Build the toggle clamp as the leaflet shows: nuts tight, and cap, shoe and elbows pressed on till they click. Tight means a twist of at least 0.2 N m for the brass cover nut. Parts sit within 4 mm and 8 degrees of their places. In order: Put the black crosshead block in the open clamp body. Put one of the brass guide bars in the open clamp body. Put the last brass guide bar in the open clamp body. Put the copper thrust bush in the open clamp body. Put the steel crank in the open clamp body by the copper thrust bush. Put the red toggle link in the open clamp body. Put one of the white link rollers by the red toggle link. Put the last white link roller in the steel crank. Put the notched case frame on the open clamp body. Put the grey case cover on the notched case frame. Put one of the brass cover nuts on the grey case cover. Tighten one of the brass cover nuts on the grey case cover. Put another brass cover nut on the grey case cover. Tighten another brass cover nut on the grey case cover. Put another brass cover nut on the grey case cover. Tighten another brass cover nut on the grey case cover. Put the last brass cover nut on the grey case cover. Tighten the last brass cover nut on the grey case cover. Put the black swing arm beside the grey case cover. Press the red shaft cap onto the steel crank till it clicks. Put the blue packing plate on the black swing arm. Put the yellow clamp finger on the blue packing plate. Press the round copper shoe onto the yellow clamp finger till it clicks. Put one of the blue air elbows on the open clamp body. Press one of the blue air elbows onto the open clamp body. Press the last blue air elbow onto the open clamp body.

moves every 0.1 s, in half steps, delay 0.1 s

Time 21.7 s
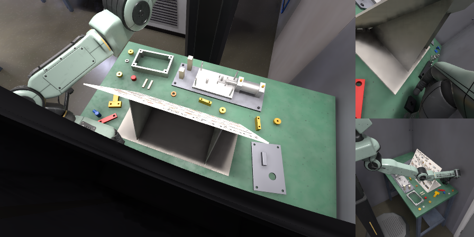C566 R441642287497599485597500476028t519524649i520589650m508552590r486549580e469570361

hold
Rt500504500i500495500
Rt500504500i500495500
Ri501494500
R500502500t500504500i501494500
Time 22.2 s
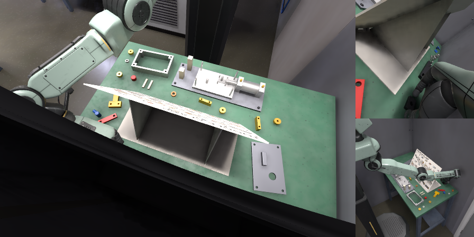C566 R441641287497599485597499476018t519531649i520584650m508552590r486549580e469570361

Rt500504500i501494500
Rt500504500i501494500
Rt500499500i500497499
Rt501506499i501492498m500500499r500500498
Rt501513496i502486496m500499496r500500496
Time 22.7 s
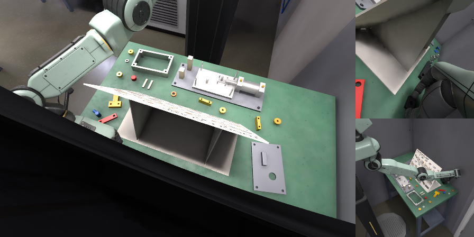C566 R441641287497599485597499476014t519533649i520579651m508552590r486549580e469570361

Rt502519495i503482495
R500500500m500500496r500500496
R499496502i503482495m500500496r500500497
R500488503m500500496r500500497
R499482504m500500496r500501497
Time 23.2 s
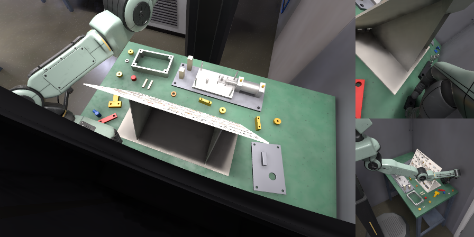C566 R441641287497599485597500476010t519535648i521577650m508552584r486549575e469570361

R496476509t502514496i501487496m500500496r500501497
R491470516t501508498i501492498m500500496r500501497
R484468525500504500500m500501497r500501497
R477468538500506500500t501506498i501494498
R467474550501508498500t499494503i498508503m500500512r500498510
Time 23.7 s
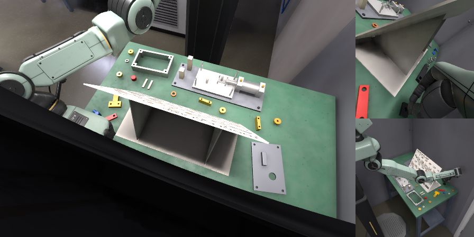C566 R439634291496599485597500475000t520548646i523563647m508552578r486550570e469575364

R459480559501510498500t499496503i498505503
R457484561500512500500t499498503i499503503
R459486555500512500500t500503501i500498501
R473490540501508498500t500505500i500495500
R483492522501504498500t501503499i501495499
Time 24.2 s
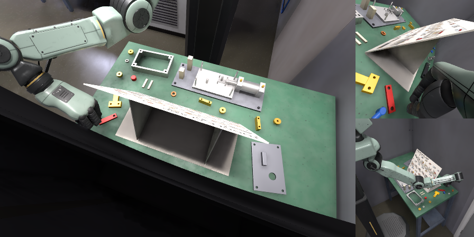C566 R427628307495599485593500464000t519546649i522567651m508552590r486548580e466582375

R493498510t501509497i502490497m500500498r500500498
R498500503502500501500t502515495i503485494m500499496r500500496
Rt502518494i503483493
Rm500500496r500500496
Ri502484494m500500497
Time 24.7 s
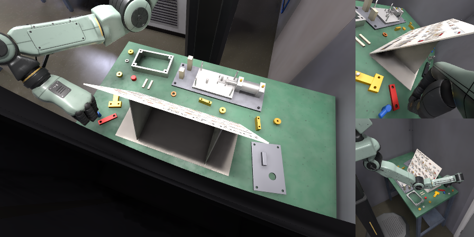C566 R426627309495599486593500464000t520550648i523563650m508552586r486548576e465583377

Rt501508497i500495498
Rt500486503i498520503m500500501r501500500
Rt499462504i497540503m500500504r500500503
Rt499445501i497555499m500501505r500500505
Rt501458498i499538496m500500503r500500505
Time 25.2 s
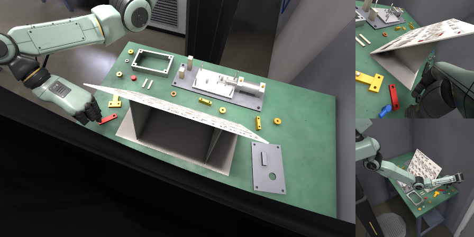C566 R426627309495599486593500464028t519525652i520593654m508552587r487548576e465583376

Rt501472495i500522495m500501502
hold
hold
hold
hold
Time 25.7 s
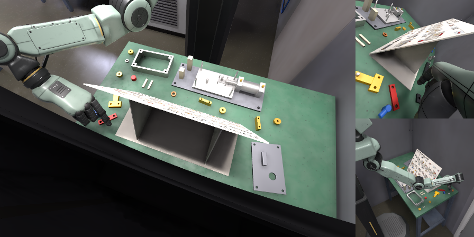C566 R426627309495599486593500464083t519487647i519625648m508553589r487548579e465583377

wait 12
R502500497t500507501i500493501
R505502494t500510501i500489501
R507504488497496500500t500512501i500488501
R510504483497494500500t500511500i500490500
R513504480497494500500t500511500i500490500
R513504480497496500500t500510500i500489498
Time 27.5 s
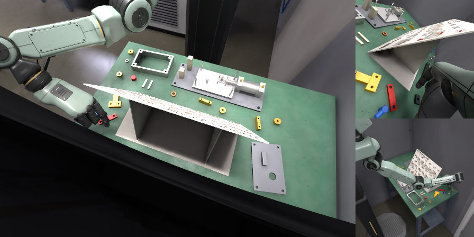C566 R427628307495599485594500466062t519501649i519610650m508553589r487548579e465582375

R511506478497496500500t500509496i500489492
R511506478497494500500t501510488i501490487
R514506478497494500500t502510484i503491484
R514506478496494502500i501496491
R514506478496494502500t501505491i501497495
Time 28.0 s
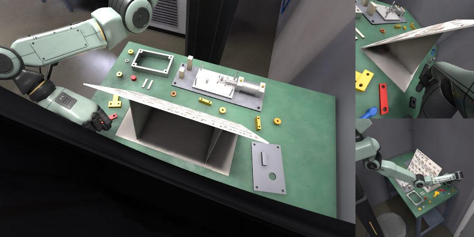C566 R431630300496598482596499471035t521519638i521591636m508553589r487548579e467580372

R513506480497494500500t500501497i500501500
R512510481t500503499i500498500m500500499r500500499
R509510482499496502500t500500499i500500499m499500500r500500501
R508512483499496502500t501503499i501497499
R506512485497496500500t500502500i500498499m500500499r500500499
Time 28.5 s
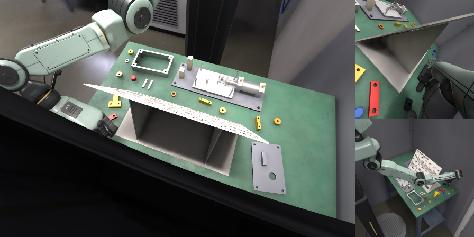C566 R434632295496598480597499475029t522523630i522589632m508553589r487548579e468578368

R508512486498496499500t500500499m500500501r500500499
R508512486500496500500t500498500
R506514485499496502500t500501499r500500501
R508514486499496502500
R507514488
